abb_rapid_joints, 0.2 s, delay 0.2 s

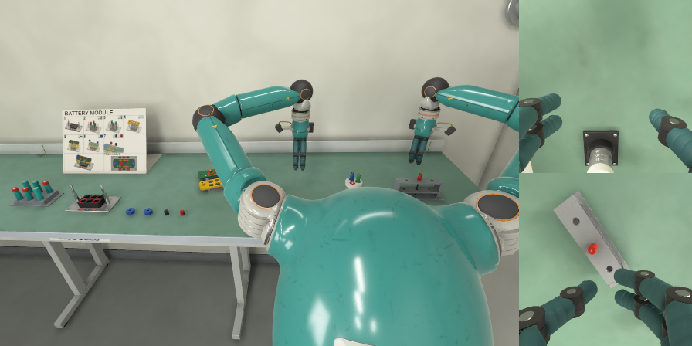R joints 128 76 -83 95 -70 96 75, 520 -242 164, 0 0 -100, -89 45 0, 16, tips 0 -17 145, 12 16 146, -12 16 146. L joints 130 70 -78 105 -67 96 66, 468 159 177, 0 0 -100, 100 1 0, 85, tips 0 52 146, 12 -50 146, -12 -50 146. Torso joints 390. Camera -411 143 645, 84 16 -51, 15 -99 -5
T_ROB_R: MoveAbsJ [128.0,75.6,-82.9,95.3,-69.9,96.0,75.4], vmax, fine, tool0;
T_ROB_R: g_MoveTo 15.7;
T_ROB_R: Set_thumb [0.0,-16.6,145.1];
T_ROB_R: Set_index [11.5,16.2,146.2];
T_ROB_R: Set_middle [-11.5,16.2,146.5];
T_ROB_L: MoveAbsJ [130.3,69.7,-78.2,105.4,-66.8,96.1,66.1], vmax, fine, tool0;
T_ROB_L: g_MoveTo 84.8;
T_ROB_L: Set_thumb [0.0,51.5,145.6];
T_ROB_L: Set_index [11.5,-50.3,146.5];
T_ROB_L: Set_middle [-11.5,-50.4,146.5];
Set_torso [390.0];

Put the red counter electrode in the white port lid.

T_ROB_R: MoveAbsJ [126.2,78.7,-85.8,94.8,-71.4,93.1,75.0], vmax, fine, tool0;
T_ROB_R: g_MoveTo 15.9;
T_ROB_R: Set_thumb [0.0,-16.7,145.1];
T_ROB_R: Set_index [11.5,16.8,146.2];
T_ROB_R: Set_middle [-11.5,17.2,146.5];
T_ROB_L: g_MoveTo 85.3;
T_ROB_L: Set_thumb [0.0,52.0,145.5];
T_ROB_L: Set_index [11.5,-50.7,146.5];
T_ROB_L: Set_middle [-11.5,-50.7,146.5];
